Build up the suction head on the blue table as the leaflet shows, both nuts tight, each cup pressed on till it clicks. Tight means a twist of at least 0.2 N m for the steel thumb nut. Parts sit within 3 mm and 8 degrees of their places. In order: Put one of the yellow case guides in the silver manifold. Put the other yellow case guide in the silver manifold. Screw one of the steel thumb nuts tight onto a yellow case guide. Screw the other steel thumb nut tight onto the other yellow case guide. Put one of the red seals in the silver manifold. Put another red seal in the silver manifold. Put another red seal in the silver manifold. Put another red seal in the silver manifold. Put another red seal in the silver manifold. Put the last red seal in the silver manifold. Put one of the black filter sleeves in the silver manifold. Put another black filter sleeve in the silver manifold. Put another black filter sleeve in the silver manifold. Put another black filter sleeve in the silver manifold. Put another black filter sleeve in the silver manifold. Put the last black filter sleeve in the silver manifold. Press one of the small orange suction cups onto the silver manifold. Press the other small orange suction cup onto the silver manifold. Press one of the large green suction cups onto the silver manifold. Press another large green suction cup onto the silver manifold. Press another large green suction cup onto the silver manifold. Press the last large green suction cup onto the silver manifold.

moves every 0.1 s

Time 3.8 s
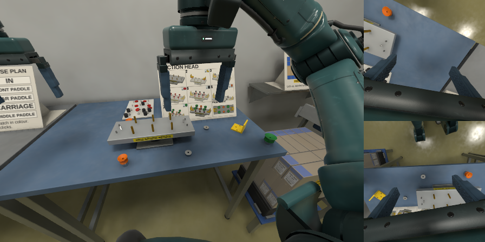C534 R507530309499600500406499467110e573509319 L403532322499600500406499466110e388510256 E480534

hold
R500498500 L500498500
R500493500e500493500 L500493500e500493500
R500486500e500485500 L500486500e500485500
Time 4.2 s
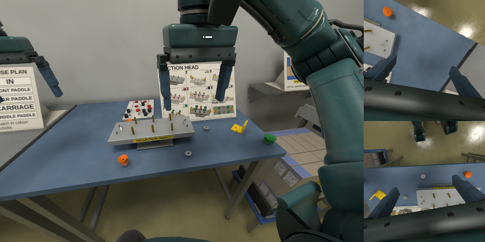C534 R507529309499600500406499467110e573509319 L403531322499600500406499466110e388511256 E480534

R500480500e500480500 L500480500e500480500
R500475500e499478500 L500475500e502478501
R500475500e499478499 L500475500e502478501
R500479500e500480500 L500479500e501480500
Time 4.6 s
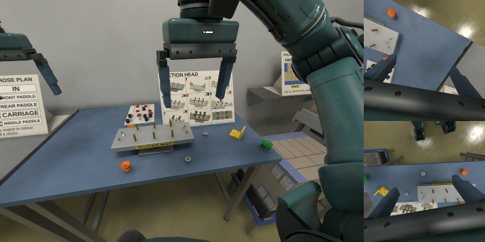C534 R507528309499600500406499467110e572509318 L403530322499600500406499466110e389510257 E480534

R500481500e500481500 L500481500e500480500
R500481500e500480500 L500480500e500480500
R500481500e500480500 L500480500e500480500
R500481500e500480500 L500481500e499481500
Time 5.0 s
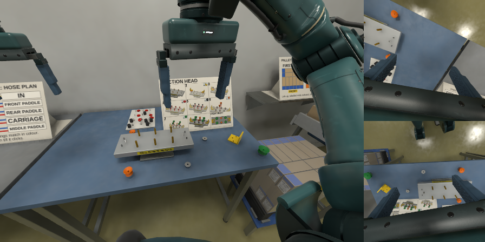C534 R507528309499600500406499467110e572509318 L403530322499600500406499466110e389510257 E480534

R500481500e500480500 L500481500e499481500
R500480500e500480500 L500480500e500480500
R500480500e500480500 L500480500e500480500
R500482500e500481500 L500482500e499481499
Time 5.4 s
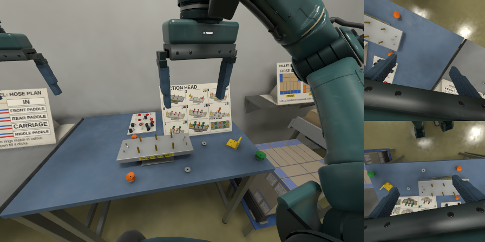C534 R507528309499600500406499467110e572509318 L403530322499600500406499466110e389511257 E480534

R500487500e502483501 L500488500e497483499
R500494500 L500495500
L500499500
hold
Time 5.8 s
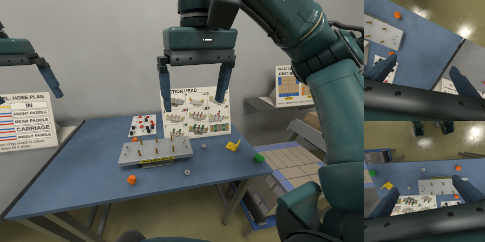C534 R507530309499600500406499467110e573509319 L403532322499600500406499466110e388510256 E480534

hold
hold
hold
B504503494
B513508481
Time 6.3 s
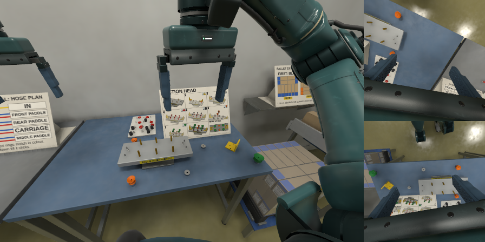C534 R507529309499600500406499467110e573509319 L403532322499600500406499466110e388510257 E480534

B524514465
B534519451
B542522440
B546524433
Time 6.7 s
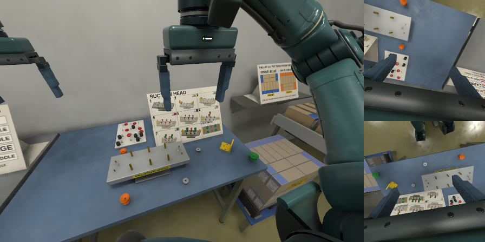C534 R507529309499600500406499467110e573509319 L403532322499600500406499466110e390510252 E480534

B548526431
B547525432
B544523437
B537520446
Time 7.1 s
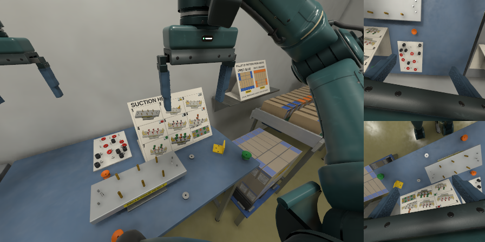C534 R507529309499600500406499467110e573509318 L403532322499600500406499466110e390510252 E480534

B528516458
B518511472
B508504488
hold
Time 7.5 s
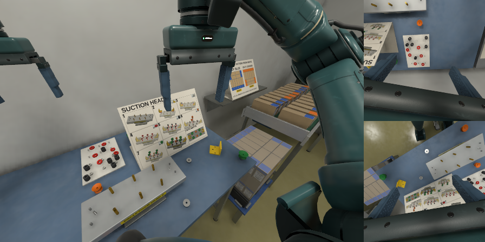C534 R507529309499600500406499467110e573509318 L403532322499600500406499466110e388510256 E480534

hold
hold
hold
hold
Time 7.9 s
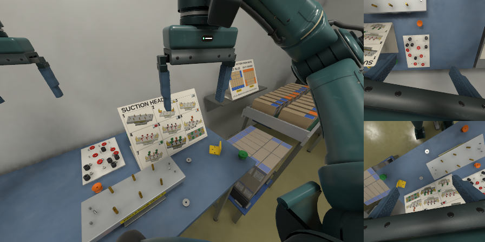C534 R507529309499600500406499467110e573509319 L403532322499600500406499466110e388510256 E480534

hold
hold
R506506508500502500460e512499496 L497508507502499497500e498501499
R514513517500504500460e524499490 L493517515504497494500e496504498
R522521526500506500460e532501487 L491527523506496491500e494513501
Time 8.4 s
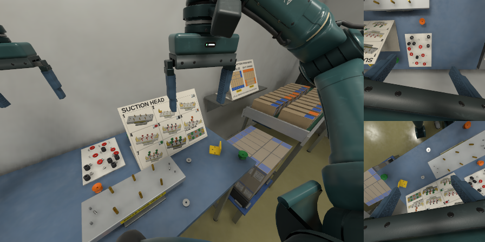C534 R510532313499600500405499470100e578508317 L402535325504600503407504464110e387511256 E480534

R527527532500507500460e535504485 L490534528507495489500
R528530535500508500460e532509487 L490538531508494487500
R527531536500508500460e526516492 L491539532509494487500
R527533536500508500460 L493540532508494487500
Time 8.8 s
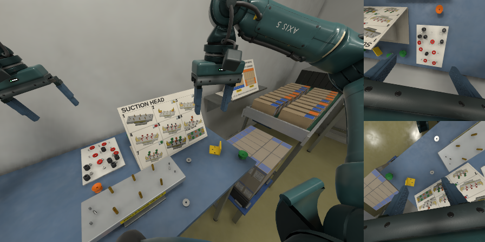C534 R522545327499600500402499481064e592513312 L397551338521597515413526458110e385521259 E480534

R527535535500509500466 L496540532508495486500
R527536534501509500500 L501540531508495486500
R526537533501508500500 L505540529507494486500
R525538531500508500500 L509540527507495486500
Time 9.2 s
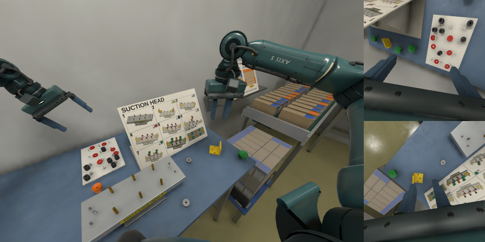C534 R534561343498600500400498494030e600523310 L397569351539588527424548455110e386534263 E480534

R524540530500508500500 L512538525507495487500
R523542528501508499500e508515497 L513530520505496489500
R521543525501508499500e506514498 L512520513504498493500
R518545522501509500500 L507509506502499496500
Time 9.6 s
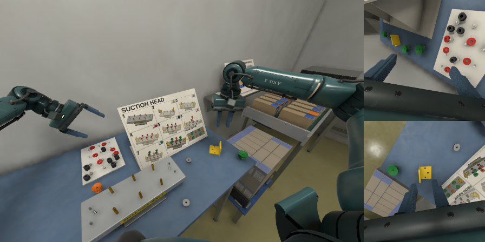C534 R544580355499600500400499506030e603530309 L403583360551578536436563456110e388544267 E480534

R516548520501509500500
R512550516500508500500 L500500500
R509549512500508500500
R505539508501506500500
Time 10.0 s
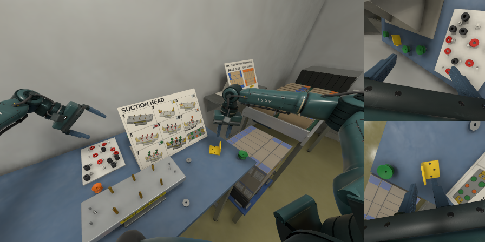C534 R550599361499600500402499518030e603537310 L403583360552577537437564456110e388545267 E480534

R502527503501504500500
R500513501
hold
hold
hold
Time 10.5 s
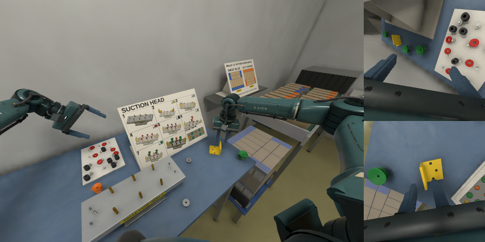C534 R551609363499600501403499523030e603540310 L403583360552577537437564456110e388545267 E480534

hold
R499508499500501500500
R499517498
R500523498500501500500
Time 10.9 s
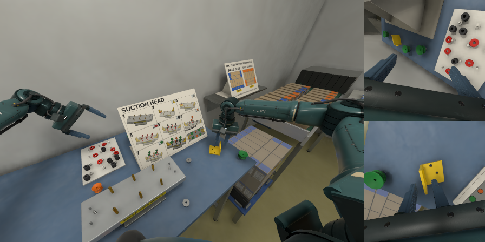C534 R550614363499600501403499524030e602541311 L403583360552577537437564456110e388545267 E480534

R501523500
R500518500
R500512500
R500506500
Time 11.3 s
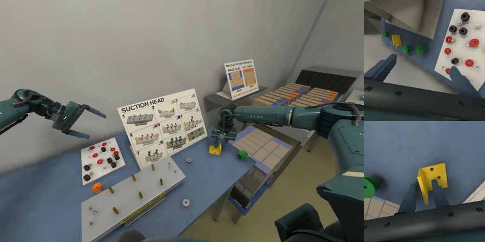C534 R550620362499600501403499524030e601543311 L403583360552577537437564456110e388545267 E480534

R501503499
R500501500
hold
R500500500
R500500500500500500469
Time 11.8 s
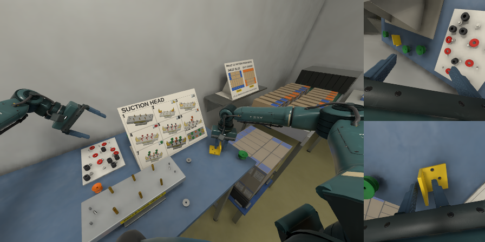C534 R551621362499600501403499524030e601544311 L403583360552577537437564456110e388545267 E480534

hold
hold
hold
hold
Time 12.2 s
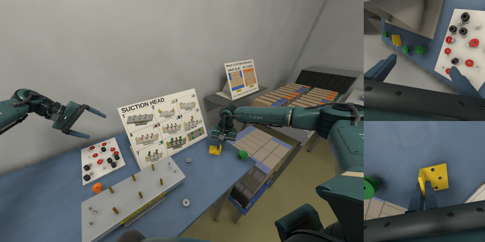C534 R551621362499600501403499524006e601544311 L403583360552577537437564456110e388545267 E480534

hold
hold
hold
R500490500500499500500
R498478499500497500500e502490498 Le500500501
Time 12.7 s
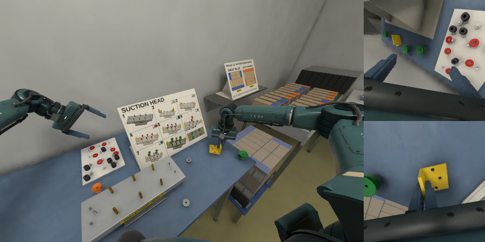C534 R550618362499600501403499523005e601543311 L403583360552577537437564456110e388545267 E480534

R492467495500492500500
R483461489500487500500
R474462483500484500500
R466467478499483500500
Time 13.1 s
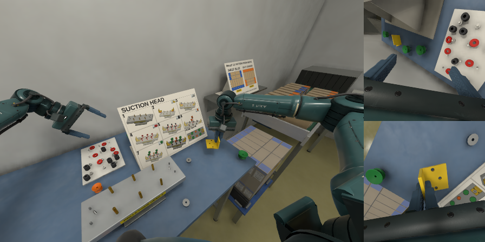C534 R543604358499600501400499506005e602538311 L403583360552577537437564456110e388545267 E480534

R460474476499483500500
R457479474500483500500e481489513
R455483473500483500500e476488515
R455487473499484500500e473491516
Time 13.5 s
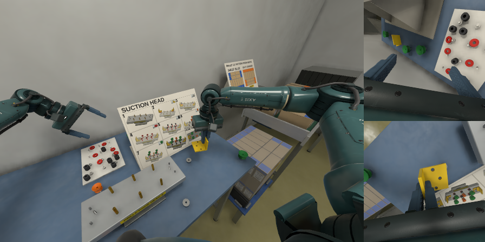C534 R522593345499600501403499477005e593533317 L403583360552577537437564456110e388545267 E480534

R454490472499483501500e469492516 L500501500
R455494472500483501500e467492515
R456498472500484500500
R457503473500484500500
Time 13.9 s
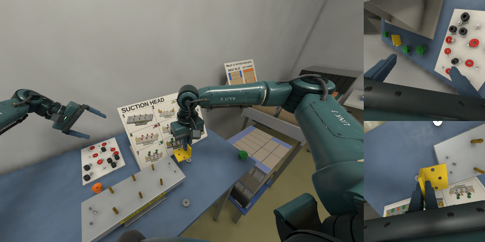C534 R502591333499600500412500453005e579530324 L403583360552577537437564456110e388545267 E480534

R467510480500487501500
R480514487500491501500
R491514494
R497511499
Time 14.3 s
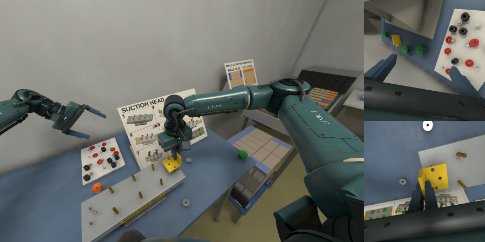C534 R494596328499600500417499444005e569532327 L403583360552577537437564456110e388545267 E480534

R500505500500500500500
hold
hold
R500500501
hold
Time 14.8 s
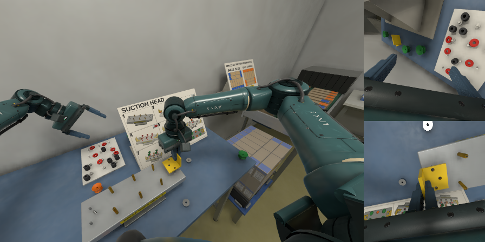C534 R494598328499600500417499444005e569533327 L403583360552577537437564456110e388545267 E480534

R500501500
R499503500
R499504501
R500505501
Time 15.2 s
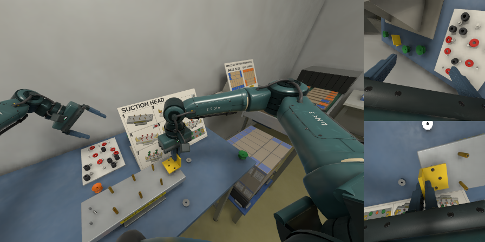C534 R494599328499600500417499444005e569533327 L403583360552577537437564456110e388545267 E480534

R500505500
R500506500
R500506500
R500505500
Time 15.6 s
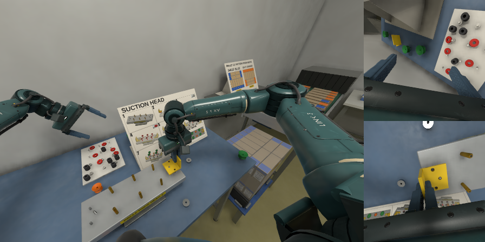C534 R494601329499600500417499444005e569535327 L403583360552577537437564456110e388545267 E480534

R500505499
R500506499
R500505500
R500503500
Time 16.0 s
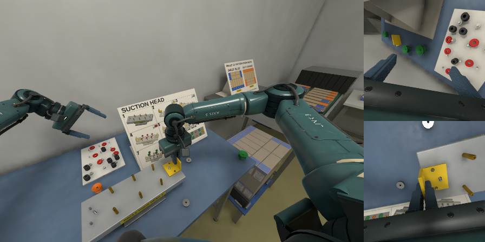C534 R494604328499600500417499444005e568536327 L403583360552577537437564456110e388545267 E480534

hold
hold
R500502500500500500514
hold
hold
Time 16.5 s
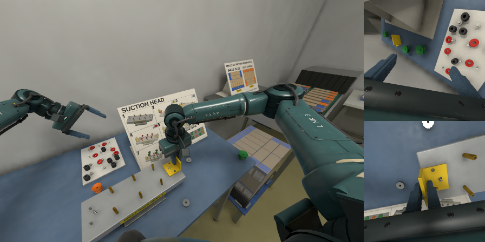C534 R494604328499600500417499444016e568536327 L403584360552577537437564456110e388545267 E480534

hold
hold
hold
R500498500e499496500 L500498500
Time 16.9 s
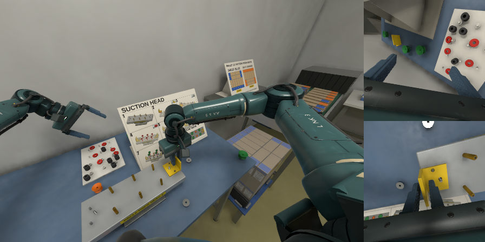C534 R494604328499600500417499444019e568536327 L403583360552577537437564456110e388545267 E480534

R500492500e500489500 L500492500e500494500
R500484500e500483500 L500484500e500486500
R500478500e501479500 L500478500e500479500
R500473500e501476500 L500473500e500476500
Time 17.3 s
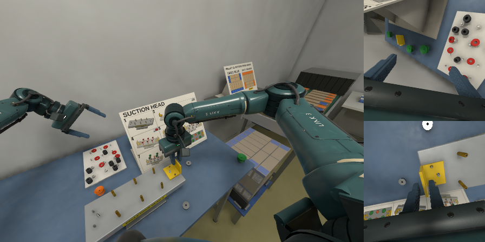C534 R494603328499600500417499444019e568536327 L403582360552577537437564456110e388546267 E480534

R500475500e501477500 L500476500e500477500
R500477500e501478500 L500477500e500478500
R500480500e500479500 L500480500e499479499
R500483500e500482500 L500482500e499482499
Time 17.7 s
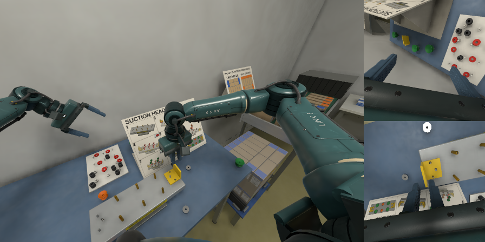C534 R494602328499600500417499444019e568535327 L403581360552577537437564456110e388545267 E480534

R500486500e500485500 L500485500e500486500
R500487500e500486500 L500487500e500486499
R500491500e500488501 L500492500e500488500
R500497500
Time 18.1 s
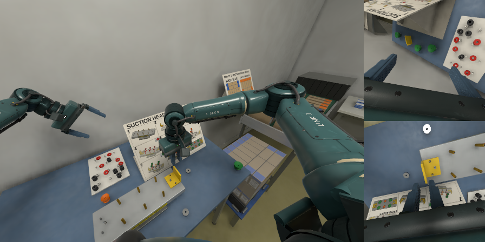C534 R494603328499600500417499444019e568535327 L403582360552577537437564456110e388545267 E480534

hold
hold
hold
R502498500500500500521 L500498499500499501460
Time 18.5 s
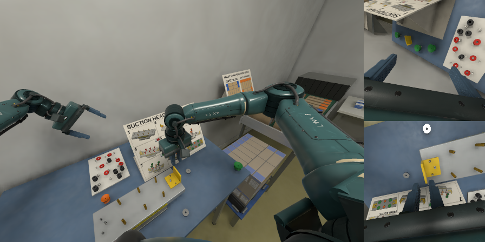C534 R494604328499600500417499444020e568535327 L403584360552577537437564456109e388546267 E480534

R509491502500501500500 L496497493497498501460
R518483505500502500500 L490494484494495501460
R529474508500504500500 L484490474492492502460
R537467509500505500500 L480487466489490503460
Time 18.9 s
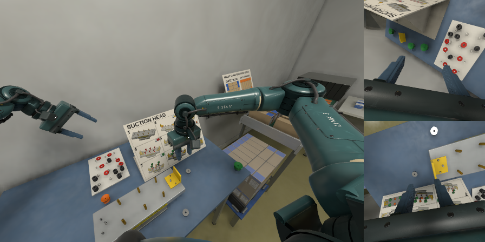C534 R504595331499600500415499447040e577533325 L398580352546582534440557444074e383543261 E480534

R540464510500505500500 L479486463488489504460
R541463510499504500500 L479487464488489504463
R542463511499505499500 L477487464488488504500
R541463511500505499500e531490478 L477487463488487504500
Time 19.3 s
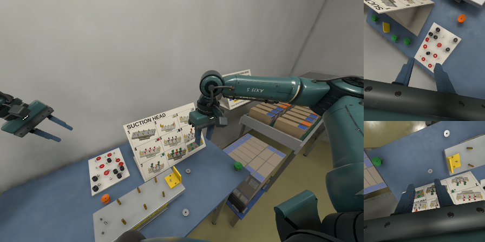C534 R520581335498600500412498453040e593529316 L389575338537589527447544427042e375537249 E480534

R541464511500505499500 L477487462489487505500
R542464511500505499500 L477488462489488505500
R542465512500505500500 L478488463490488505500
R543466513500505500500 L477489462490487506500
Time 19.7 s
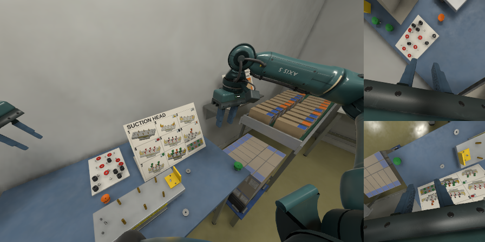C534 R541563341498600500408498461040e604527307 L378569319524596517463525411032e371533238 E480534

R543468512499505499500 L477488462490486506500
R541472511500505499500 L477488462491486506500
R532483509500504499500 L477490462492487507500e496492474
R521494506e506500493 L477492462492487507500
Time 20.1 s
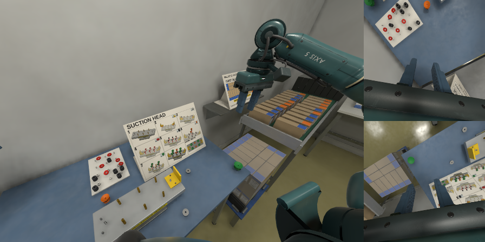C534 R557553345498600500406498466040e610528301 L368564302511599508481510402032e368530227 E480534

R510499504500501499500 L477494462492486507500
R503500502 L478497465493487507500
L483503474495490506500
L489507484496490504500
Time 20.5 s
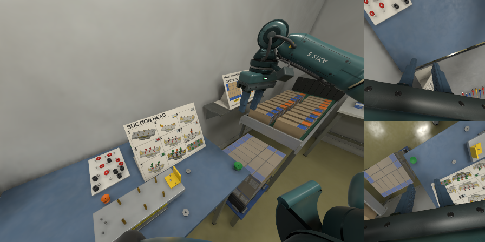C534 R558553345499600500406499467040e611528300 L359564289501600501499501400032e367530217 E480534

L495506493498475502500
L498502498499458501500
L500500500500450500500
L501500500500449500500
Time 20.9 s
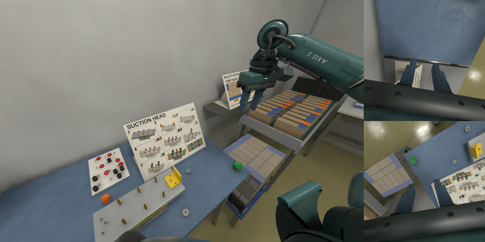C534 R558553345499600500406499467040e611528300 L358565288500600499550499413032e367531216 E480534

L500500500500449500500
L500500500500448500500
L500500500500448500500
L500500500501449500500e500498500
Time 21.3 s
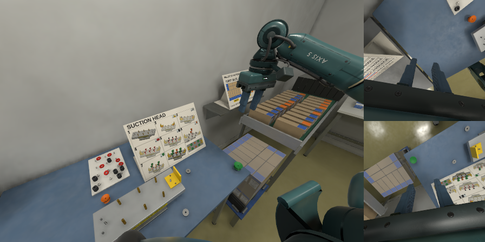C534 R558553345499600500406499467040e611528300 L358565288500600499599500483032e367532217 E480534

L500499500501449500500
L500499500500449500500
L500500500500449500500
L500500500500449500500e500498500
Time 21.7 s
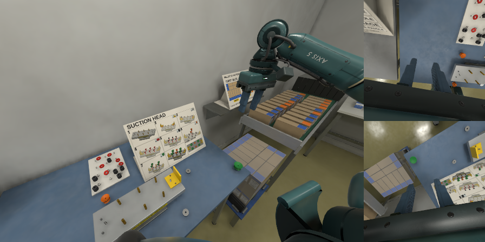C534 R558553345499600500406499467040e611528300 L358565288500600500582500557032e367531216 E480534

L499500500500448500500
L500500500500451500500
L500500500500463500500
L500500500500476500500
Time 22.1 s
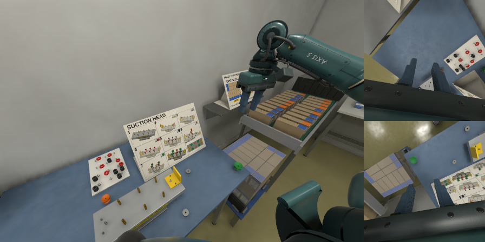C534 R558554345499600500406499467040e611528300 L357565288500600501532499595032e367531216 E480534

L500500500500488500500
hold
hold
hold
B500498493
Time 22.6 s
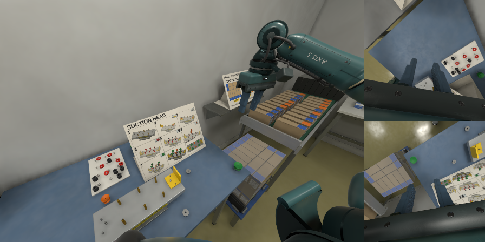C534 R558554345499600500406499467040e611528300 L357565288500600501526499597032e367531216 E480534

B501494479
B502489464
R502501501 B502485452
B502482442
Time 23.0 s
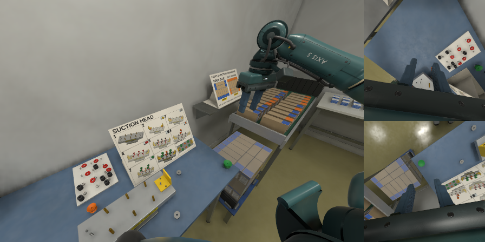C534 R558554345499600500406499467040e614528298 L358565288500600501526499597032e368531220 E480534

B503481434
L500500499 B503480429
B503479428
B503479430
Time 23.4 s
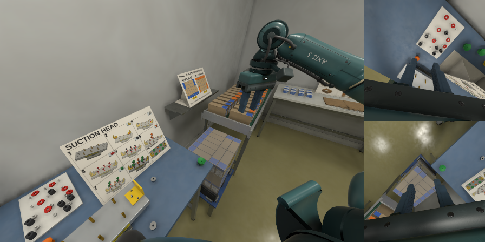C534 R558554345499600500406499467040e611528300 L358565288500600500526500597032e367531216 E480534

B503481436
B502483443
B502486453
B502490466
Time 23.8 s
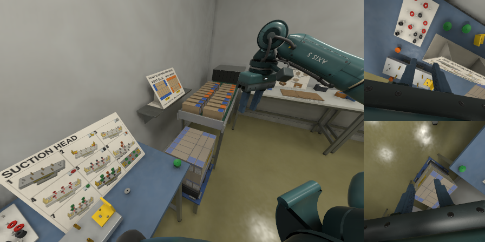C534 R558554345499600500406499467040e613528298 L357565288500600500526500597032e367531219 E480534

B501495481
B501498492
B503499488
B507499474
